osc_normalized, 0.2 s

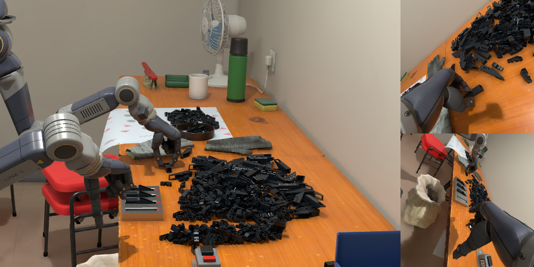R 405 -320 843, 26 3 -97, 41 90 14, 72, tips 15 -12 123, 16 105 124, 6 43 74, -9 40 67, -21 39 59. L 557 182 770, 0 0 -100, -99 -13 0, 7, tips 15 -31 124, 15 -61 125, 6 -43 74, -10 -40 66, -21 -39 60. Base. Camera 413 -1566 1377, 13 95 -28, 99 -12 4

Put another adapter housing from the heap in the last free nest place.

[0.000, 0.000, 0.000, 0.000, 0.000, 0.000, -0.50, 0.000, 0.000, 0.000, 0.000, 0.000, 0.000, 0.000, 0.000, 0.000, 0.000, 0.000, 0.000, 0.000, 0.000, 0.000, 0.000, 0.000, 0.000, 0.000, 0.000, 0.000, 0.99, -0.001, -0.017, -0.001, 0.008, 0.021, -0.003, 0.000, 0.000, 0.000, 0.000, 0.000, 0.000, 0.000, 0.000, 0.000, 0.000, 0.000, 0.000]
